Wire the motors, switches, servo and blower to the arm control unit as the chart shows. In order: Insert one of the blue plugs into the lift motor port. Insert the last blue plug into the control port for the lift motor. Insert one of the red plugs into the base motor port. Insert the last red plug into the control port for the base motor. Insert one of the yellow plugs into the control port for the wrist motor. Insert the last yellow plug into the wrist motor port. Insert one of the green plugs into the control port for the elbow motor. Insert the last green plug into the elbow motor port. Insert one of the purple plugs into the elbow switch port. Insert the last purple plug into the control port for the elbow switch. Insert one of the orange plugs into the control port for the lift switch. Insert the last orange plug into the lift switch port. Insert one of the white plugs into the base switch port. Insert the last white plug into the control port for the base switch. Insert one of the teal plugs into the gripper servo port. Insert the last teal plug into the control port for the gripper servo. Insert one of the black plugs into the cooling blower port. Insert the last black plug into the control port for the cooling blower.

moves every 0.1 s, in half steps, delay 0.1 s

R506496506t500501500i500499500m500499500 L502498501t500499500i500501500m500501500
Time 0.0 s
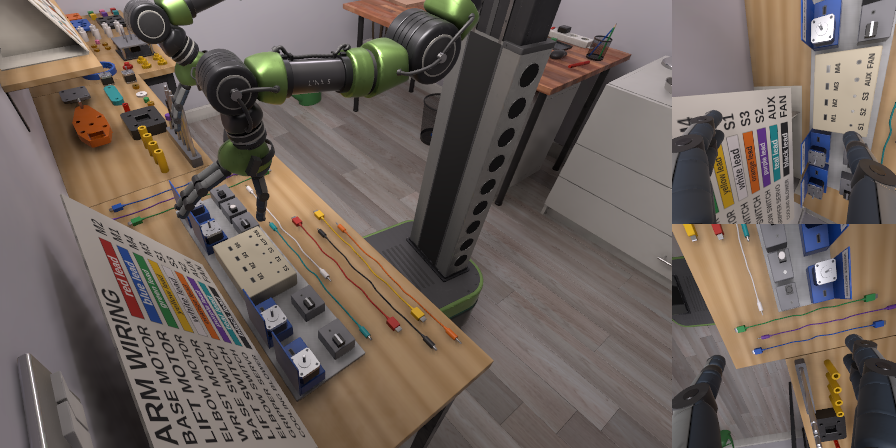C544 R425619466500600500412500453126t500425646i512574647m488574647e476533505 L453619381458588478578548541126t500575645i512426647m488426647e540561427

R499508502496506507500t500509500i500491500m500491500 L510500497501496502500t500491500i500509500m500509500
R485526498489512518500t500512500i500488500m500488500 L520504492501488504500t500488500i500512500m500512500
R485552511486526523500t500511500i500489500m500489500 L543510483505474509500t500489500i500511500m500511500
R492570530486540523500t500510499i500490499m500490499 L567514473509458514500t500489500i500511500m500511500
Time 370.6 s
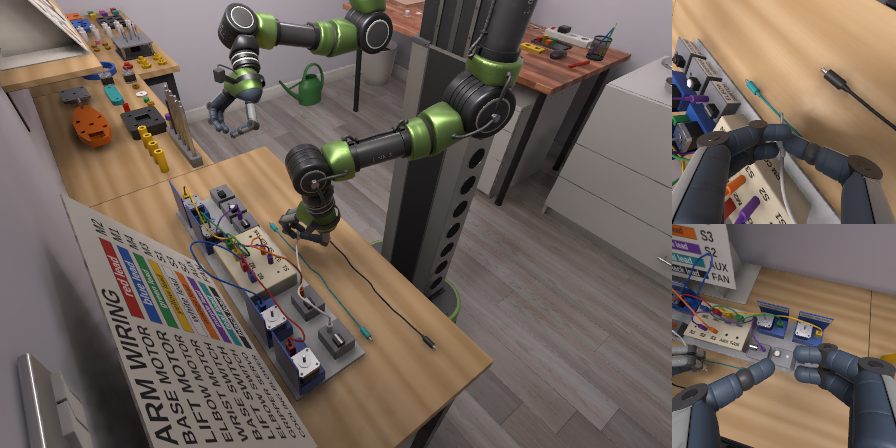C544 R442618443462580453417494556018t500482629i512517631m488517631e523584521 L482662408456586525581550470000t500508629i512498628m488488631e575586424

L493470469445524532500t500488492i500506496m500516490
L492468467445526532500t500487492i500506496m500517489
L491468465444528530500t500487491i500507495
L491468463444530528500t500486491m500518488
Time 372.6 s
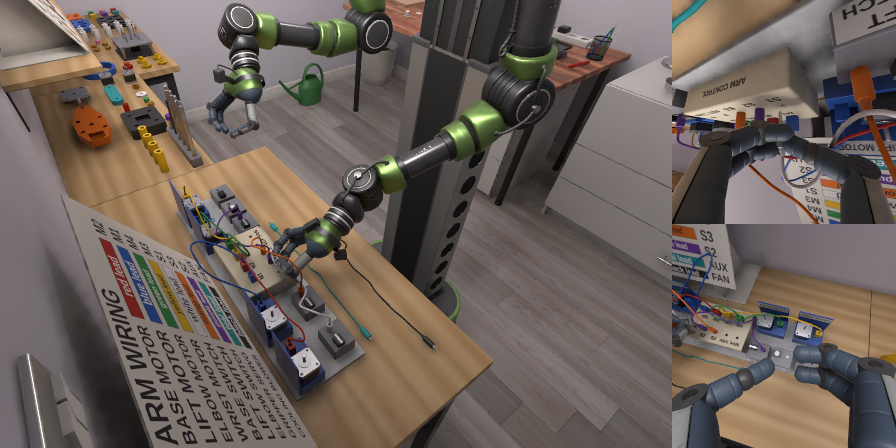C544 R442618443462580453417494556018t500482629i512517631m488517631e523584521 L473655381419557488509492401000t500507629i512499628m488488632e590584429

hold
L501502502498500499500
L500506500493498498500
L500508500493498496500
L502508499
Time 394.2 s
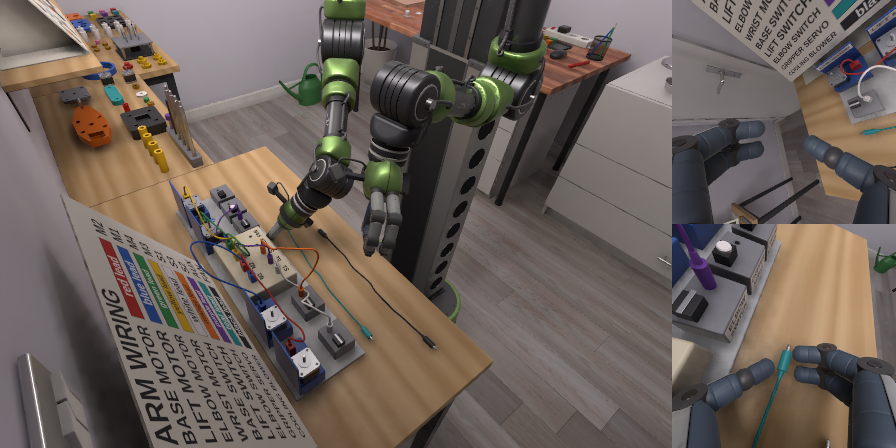C544 R470672430464575555558472576017t500482629i512517631m488516631e506582487 L517609347486561422490577563037t500527629i512474631m488473630e587584436

R499516504
R501510504
hold
hold
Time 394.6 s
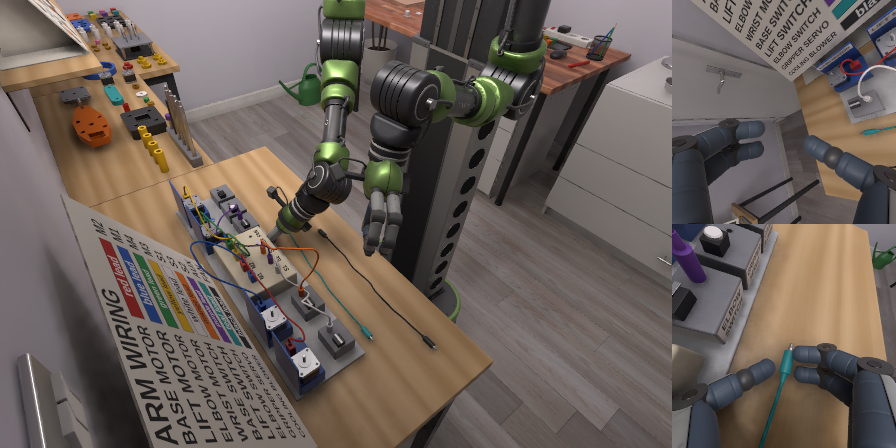C544 R470674430465576555559472576016t500483628i512517631m488516631e506582486 L517609347486561422490577563037t500527629i512474631m488473630e587584437

Rt500498502
Rt500503501i500495500m500495500
hold
R502504506t500504501i500495500m500495500
Rt500504501i500495500m500495500
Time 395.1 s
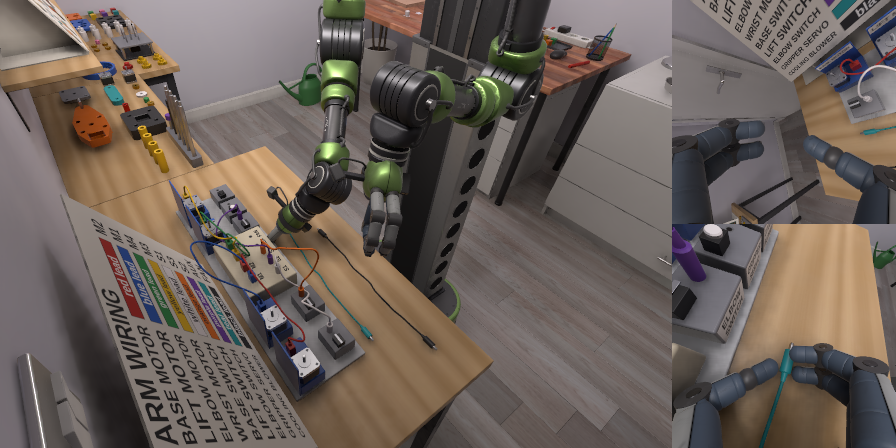C544 R470674430465576555559472576009t500487629i512512631m488514631e506582486 L517609347486561422490577563037t500527629i512474631m488473630e587584436

Rt500504501i500495500m500495500
Rt500505500i500495500m500495500
Rt500505500i500495500m500495500
Rt500503498i500498499m500497499
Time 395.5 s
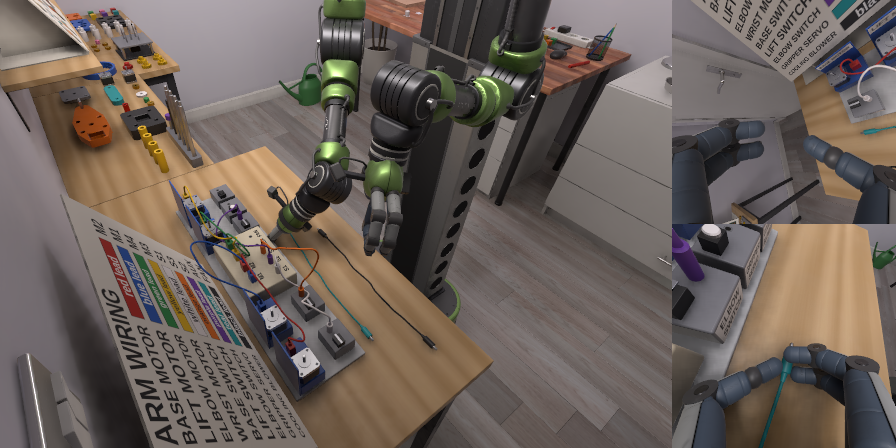C544 R470674430465576555559472576001t500491630i512506631m488513631e506582486 L517609347486561422490577563037t500527629i512474631m488473630e587584436

Rt500508494i500495496m500492496
Rt500513489i500491493m500487493
Rt500514489i500491493m500485492
Rt500511492i500492495m500484491
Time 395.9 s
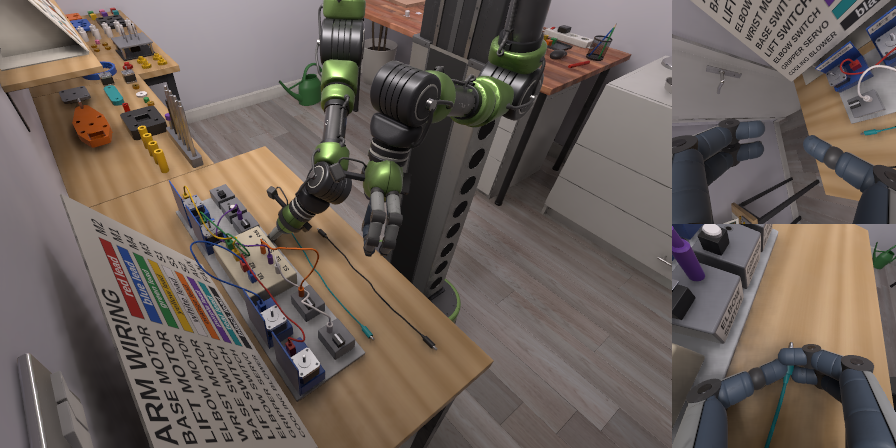C544 R470674430465576555559472576000t500495626i512501626m488514630e506582486 L517609347486561422490577563037t500527629i512474631m488473630e587584436

Rt500510493i500494497m500483491
Rt500510494
R501498504
R501490504
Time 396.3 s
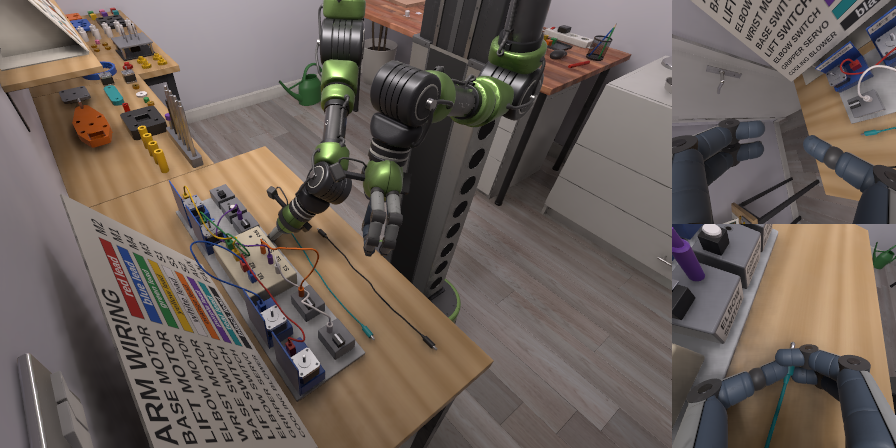C544 R470674430465576555559472576000t500495626i512501627m488514631e506582486 L517609347486561422490577563037t500527629i512474631m488473630e587584436

R501478504
R501462502t500508496i500497498m500485491
R501458502t500504499i500499500m500488493
R501462502t500502500i500501501m500489494
